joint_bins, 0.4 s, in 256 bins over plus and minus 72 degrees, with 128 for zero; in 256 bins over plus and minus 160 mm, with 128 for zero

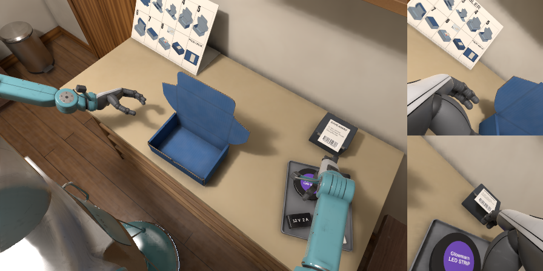R joints 70 54 -61 71 63 -54 17, 634 -417 84, 0 0 -100, 100 -1 0, 96, tips 15 -32 111, 21 124 112, 4 126 112. L joints 72 79 -100 124 144 15 23, 471 211 129, 28 -93 -25, -89 -35 30, 62, tips 15 -8 124, 21 -85 125, 4 -85 126. Torso joints 291. Base. Camera 207 -287 833, 39 29 -87, 61 -79 1

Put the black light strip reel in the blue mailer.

125 125 123 120 129 138 126 255 128 128 127 128 126 129 128 127 128 128 128 128 128 128 128 128 166 128 128 128 128 128 128 128 128 128 128 128 128 128
